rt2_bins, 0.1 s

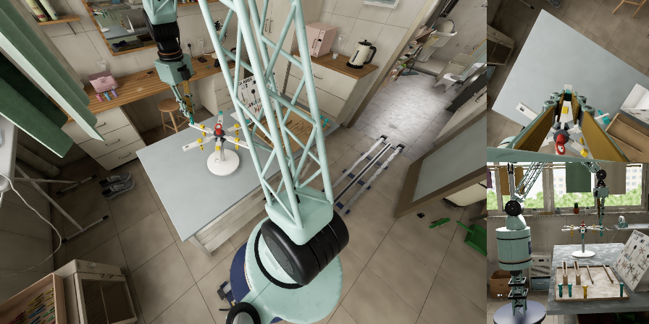R 757 -61 1158, 0 -1 -100, 39 -92 0, 19. Base. Camera 39 163 1643, 48 -38 -79, -62 -78 0

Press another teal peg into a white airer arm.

0 128 128 128 128 128 128 255 128 128 128
